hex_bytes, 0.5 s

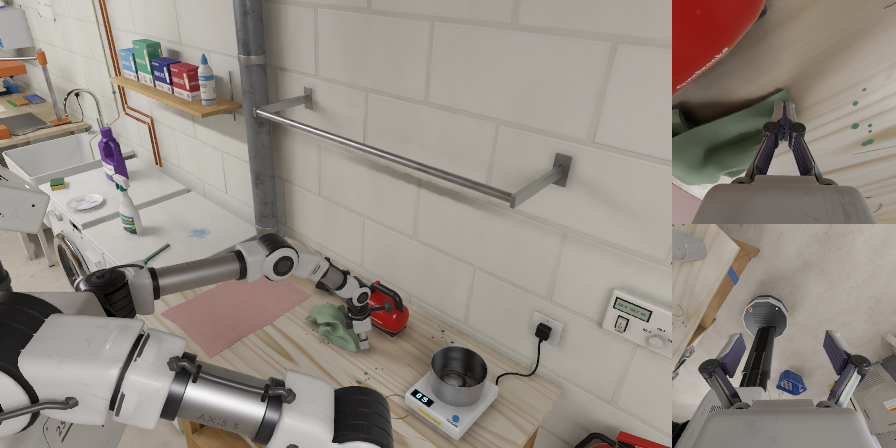R 14 617 302, 0 100 0, 0 0 -100, 96. L 77 1081 1142, 13 99 8, 22 5 -98, 0. Camera 1100, 0 50 87, 100 1 0

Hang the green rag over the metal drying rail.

800801800800800801001777B287D9786741B99FFF
